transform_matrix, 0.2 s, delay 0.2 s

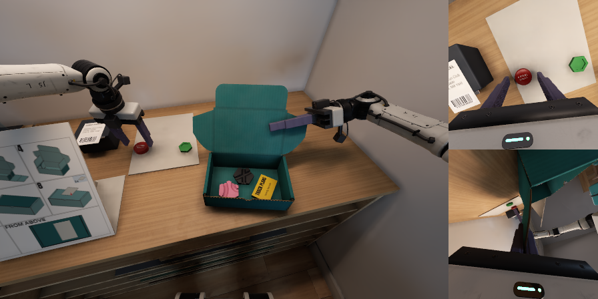R 543 -146 153, -7 97 -22, -86 5 51, 3. L 578 311 47, 12 -1 -99, -6 -100 0, 77. Base. Head 0 49. Camera 149 0 496, 66 0 -75, 0 -100 0
right matrix: -0.512 -0.856 -0.075 0.543 -0.230 0.052 0.972 -0.146 -0.828 0.514 -0.223 0.153; gripper: 0.003
left matrix: 0.991 -0.058 0.121 0.578 -0.057 -0.998 -0.006 0.311 0.122 -0.001 -0.993 0.047; gripper: 0.077
base: 0.000 0.000 0.000
head: 0.001 0.849

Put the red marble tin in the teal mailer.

right matrix: -0.512 -0.856 -0.074 0.543 -0.231 0.054 0.972 -0.146 -0.827 0.515 -0.225 0.153; gripper: 0.000
left matrix: 0.991 -0.057 0.122 0.577 -0.057 -0.998 -0.007 0.312 0.122 0.000 -0.992 0.021; gripper: 0.037
base: 0.000 0.000 0.001
